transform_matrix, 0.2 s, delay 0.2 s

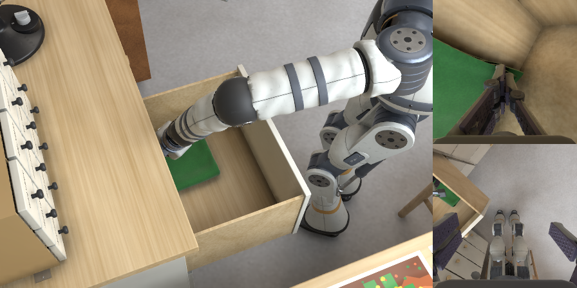R 405 29 962, 1 0 -100, 0 -100 0, 120. L 478 321 592, 45 -12 -88, 85 -23 47, 0. Camera 65 875 1739, 21 -47 -86, -91 -41 0
right matrix: 1.000 0.001 0.006 0.405 0.001 -1.000 -0.001 0.029 0.006 0.001 -1.000 0.962; gripper: 0.120
left matrix: 0.256 0.855 0.452 0.478 0.967 -0.227 -0.119 0.321 0.000 0.467 -0.884 0.592; gripper: 0.000

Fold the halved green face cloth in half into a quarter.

right matrix: 1.000 0.001 0.004 0.405 0.001 -1.000 -0.001 0.029 0.004 0.001 -1.000 0.962
left matrix: 0.256 0.854 0.454 0.496 0.967 -0.227 -0.118 0.321 0.003 0.469 -0.883 0.590
